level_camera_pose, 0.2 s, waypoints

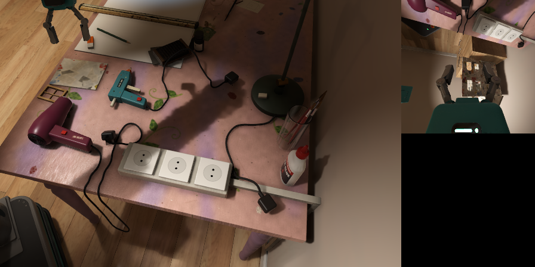R -273 411 498, 7 90 -44, 99 0 15, 54. Camera 761, 1 85 53, 100 -1 0
R432603375507590456599500515054

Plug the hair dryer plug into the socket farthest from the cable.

R432606375
